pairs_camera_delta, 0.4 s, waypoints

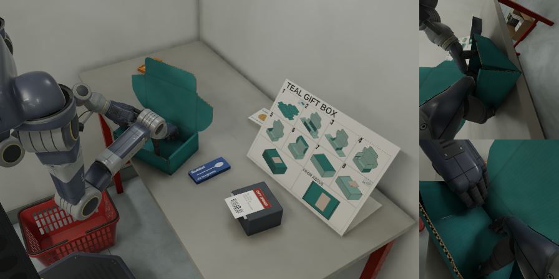R -169 27 1426, 1 74 67, 18 -66 73, 91, tips 15 -8 124, 21 98 125, 4 98 124, -13 100 122, -28 100 105. L -272 -47 1491, 40 28 87, -82 -31 47, 28, tips 15 -36 124, 21 -80 125, 4 -77 125, -13 -73 122, -28 -69 109. Base. Camera 1774, 0 -75 -66

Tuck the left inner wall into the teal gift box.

R: position x=+0 y=+13 z=+6 rotation rx=-1.0 ry=-0.4 rz=+0.2 grip=-4 thumb thumb_x=+0 thumb_y=+4 thumb_z=+1 index index_x=+0 index_y=+0 index_z=+0 middle middle_x=+0 middle_y=+0 middle_z=+1 ring ring_x=+0 ring_y=-1 ring_z=+0 little little_x=+0 little_y=+0 little_z=+0 | L: position x=+0 y=+0 z=+1 rotation rx=-0.1 ry=+0.0 rz=+0.0 grip=-28 thumb thumb_x=+6 thumb_y=-39 thumb_z=-22 index index_x=+0 index_y=+25 index_z=-5 middle middle_x=+1 middle_y=+15 middle_z=-4 ring ring_x=+0 ring_y=+7 ring_z=-2 little little_x=+0 little_y=-3 little_z=+0 | base forward=+0 left=+0 turn_left=+0.0
